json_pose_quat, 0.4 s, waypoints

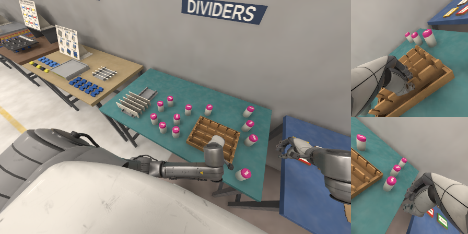R 514 -360 170, 0 0 -100, 100 0 0, 16, tips 16 35 134, 26 67 135, 7 67 135, -11 44 71. L 455 -79 68, 9 0 -100, -98 15 -9, 1, tips 18 -45 134, 26 -63 136, 6 -62 135, -11 -43 71. Base. Camera 122 27 735, 54 24 -80, 41 -91 0
{"right": {"position": [0.514, -0.360, 0.170], "rotation": [0.001, -0.706, -0.708, -0.002], "gripper": 0.016, "thumb": [0.016, 0.035, 0.134], "index": [0.026, 0.067, 0.135], "middle": [0.007, 0.067, 0.135], "ring": [-0.011, 0.044, 0.071]}, "left": {"position": [0.455, -0.079, 0.068], "rotation": [0.036, -0.651, 0.757, -0.028], "gripper": 0.001, "thumb": [0.018, -0.045, 0.134], "index": [0.026, -0.063, 0.136], "middle": [0.006, -0.062, 0.135], "ring": [-0.011, -0.043, 0.071]}, "base": [0.000, 0.000, 0.000]}

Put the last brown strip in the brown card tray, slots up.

{"right": {"position": [0.513, -0.359, 0.171], "index": [0.026, 0.066, 0.135], "ring": [-0.011, 0.043, 0.072]}, "left": {"position": [0.455, -0.078, 0.056], "rotation": [0.036, -0.652, 0.757, -0.027], "gripper": 0.000, "thumb": [0.020, -0.057, 0.129], "index": [0.024, -0.056, 0.133], "middle": [0.006, -0.058, 0.133]}}
